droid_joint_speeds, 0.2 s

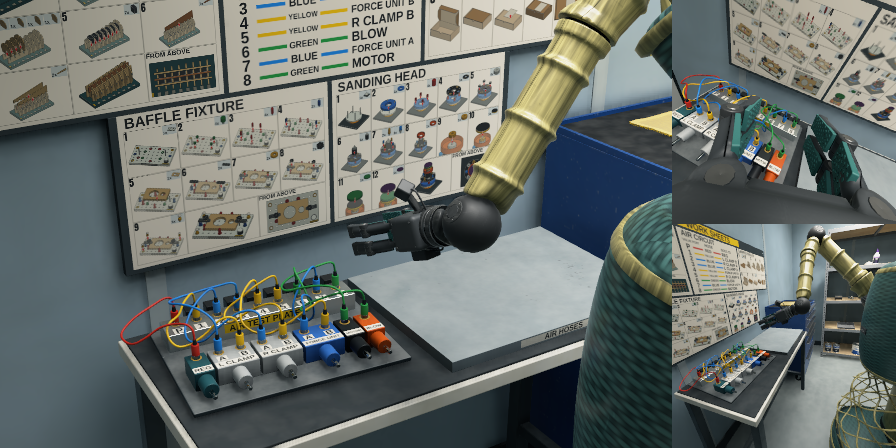R joints 140 17 37 135 32 67 139, 704 -48 253, 92 1 -38, 1 -100 0, 67. Torso joints 534. Base. Camera -415 922 931, 72 -57 -41, -63 -78 -2

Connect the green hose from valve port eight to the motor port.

[0.44, 0.08, 0.08, -0.02, 0.70, -0.57, -0.40, 0.37, 0.002, 0.000, 0.000, 0.00]
